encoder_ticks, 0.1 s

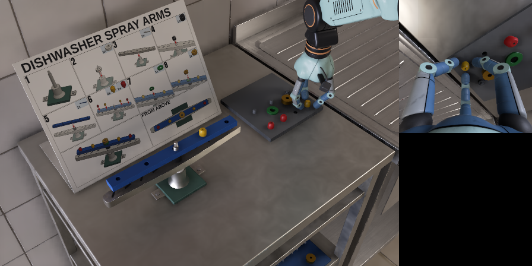R joints 8 40 79 1 54 -48, 572 -78 27, 0 0 -100, 77 64 0, 30, tips 0 -23 147, 20 12 147, -20 12 147. Torso joints 280. Camera -117 537 775, 66 -29 -70, -42 -91 -2
2134,2500,2946,2060,2661,1503,30,0,-23,147,20,12,147,-20,12,147,280

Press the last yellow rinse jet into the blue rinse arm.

2133,2501,2948,2060,2658,1504,31,0,-23,147,21,12,147,-21,12,147,280
